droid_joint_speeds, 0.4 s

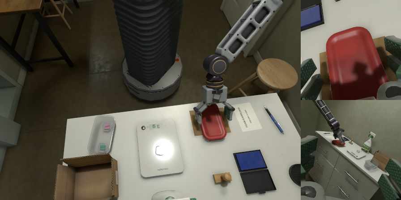R joints 2 30 9 134 -72 73 -48, 413 -121 318, 14 99 -9, 99 -13 9, 112. L joints 28 105 -62 111 -142 41 91, 463 691 45, 47 46 -75, 70 -71 0, 112. Torso joints 333. Camera 821 656 735, -35 -30 -89, -61 79 -3

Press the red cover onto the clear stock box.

[0.00, 0.00, 0.00, 0.00, 0.00, 0.00, 0.00, 0.00, -0.01, -0.08, -0.01, -0.08, -0.04, -0.02, 0.00, 0.00, 0.000]
